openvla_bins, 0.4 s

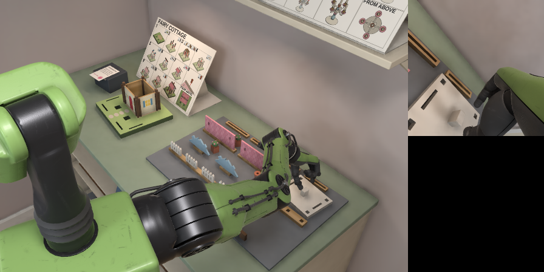R 336 152 1314, 22 91 36, 83 -36 42, 22, tips 15 21 124, 15 72 125, 6 44 74, -10 41 66. Base. Camera 1859, 1 -77 -64

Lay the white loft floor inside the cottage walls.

128 134 135 130 124 131 59 128 128 128 128 128 128 128 128 128 128 128 128 128 128 128
